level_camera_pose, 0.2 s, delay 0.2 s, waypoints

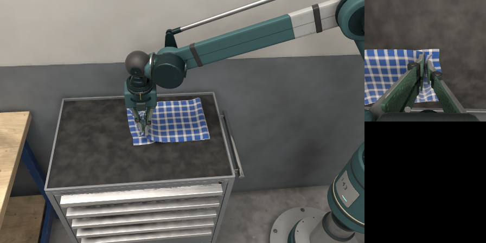R -112 945 815, 1 100 0, -99 1 -10, 6. Camera 1014, 3 74 67, 100 -4 0
R472736454501600500401501490006

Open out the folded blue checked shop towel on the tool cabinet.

R472735454500600500401500489007
